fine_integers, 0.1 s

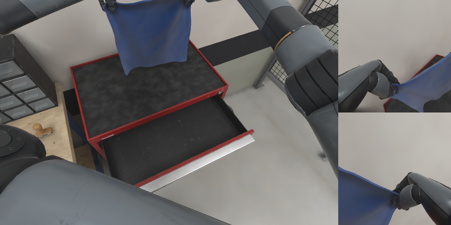R 771 199 1308, 35 34 -87, 80 38 47, 0, tips 15 41 124, 24 52 125, 6 53 125, -13 48 121. L 631 410 1315, 9 -1 -100, -81 -58 -7, 0, tips 13 -41 123, 24 -51 125, 6 -52 125, -13 -47 121. Camera 116 24 1622, 50 18 -84, 34 -94 0
77127,19929,130790,15158,24934,7337,0,1548,4086,12422,2387,5169,12532,560,5279,12517,-1264,4789,12102,63062,41009,131497,-27617,14242,-1281,0,1324,-4051,12335,2380,-5089,12508,560,-5248,12498,-1259,-4737,12131

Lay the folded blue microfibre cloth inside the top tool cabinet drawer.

77110,19876,128891,15156,24957,7236,0,2227,7907,10390,2194,2748,11351,560,4102,11919,-1221,4821,12130,62931,40974,129581,-27624,14247,-1272,0,2210,-7614,10435,2186,-2858,11414,560,-4114,11859,-1213,-4734,12130
